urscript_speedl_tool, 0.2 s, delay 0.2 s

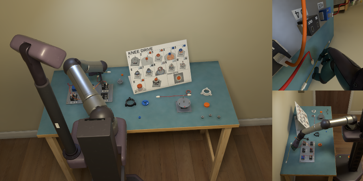R -376 1402 1526, 20 72 66, -98 21 6, 13, tips 18 27 106, 18 67 107, 6 44 74, -10 40 66, -22 39 59. Base. Camera 1429, -5 72 69, 100 7 0

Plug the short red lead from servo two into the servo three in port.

speedl(in_tool([0.026, 0.009, 0.027, -0.04, 0.12, -0.05]), a=5)
rq_move(220)
set_thumb([0.000, 0.000, 0.000])
set_index([0.000, 0.000, 0.000])
set_middle([0.000, 0.000, 0.000])
set_ring([0.000, 0.000, 0.000])
set_little([0.000, 0.000, 0.000])
set_base([0.000, 0.000, 0.00])
